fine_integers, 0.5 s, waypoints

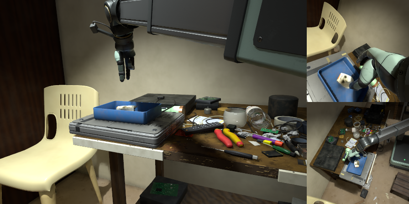R 668 -558 197, 0 0 -100, 39 -92 0, 68, tips 15 5 124, 24 88 125, 6 88 125, -10 40 66. Camera 262 88 254, 40 -89 -20, -91 -40 -3
66824,-55813,19711,-30769,-6208,-53,6760,1504,503,12436,2384,8765,12539,604,8761,12491,-1004,3999,6571

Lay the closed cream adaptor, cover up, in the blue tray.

done
